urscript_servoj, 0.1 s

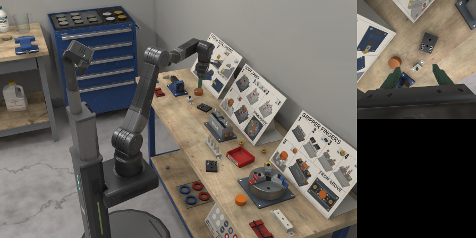R joints -23 42 49 5 86 -108, 653 200 1056, 2 11 -99, -76 -64 -9, 78. Torso joints 405. Base. Camera -580 -1442 2168, 45 69 -56, 84 -54 1
servoj([-0.3955, 0.7283, 0.8539, 0.0930, 1.4939, -1.8793])
rq_move(74)
set_torso([0.405])
set_base([0.000, 0.000, 0.0000])

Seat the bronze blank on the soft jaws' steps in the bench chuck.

servoj([-0.4660, 0.8677, 0.6234, 0.0625, 1.6070, -1.8664])
